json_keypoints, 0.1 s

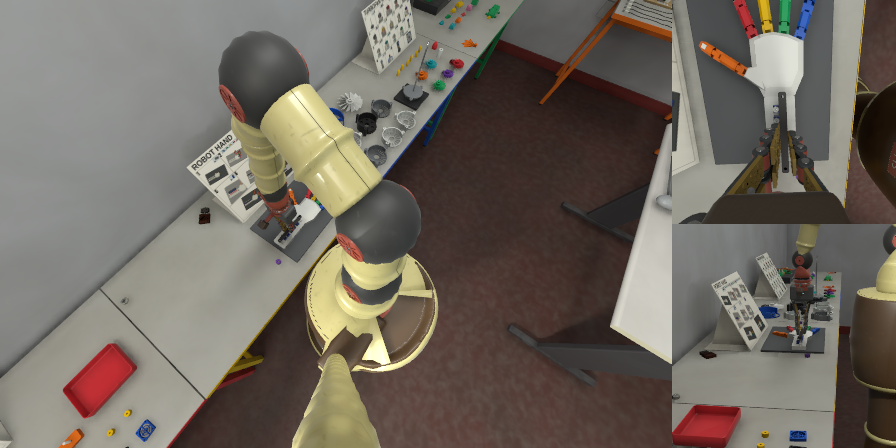R 397 -37 78, 0 0 -100, -100 -8 0, 11. Camera 14 145 973, 26 -31 -91, -77 -64 0
{"arm": {"points": [397.0, -37.6, 198.4, 412.7, -36.2, 78.4, 381.6, -38.8, 78.4]}}

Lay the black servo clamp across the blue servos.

{"arm": {"points": [397.0, -37.7, 197.0, 407.2, -36.9, 77.0, 387.2, -38.5, 77.0]}}
